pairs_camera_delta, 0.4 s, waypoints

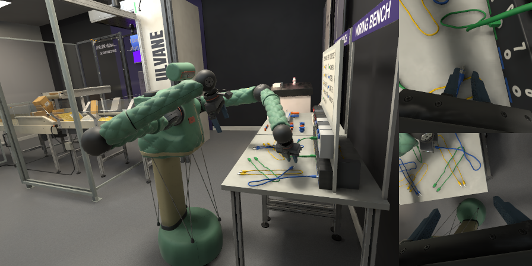R 105 -47 1020, 38 81 45, -35 58 -74, 110. L 484 139 1172, 47 65 60, 73 10 -68, 24. Base. Camera 1374, -10 -97 -24

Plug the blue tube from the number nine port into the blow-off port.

R: position x=+0 y=+0 z=-1 | L: position x=-3 y=+32 z=+20 rotation rx=+0.5 ry=+5.3 rz=+1.1 grip=-4 | base forward=+0 left=+0 turn_left=+0.0
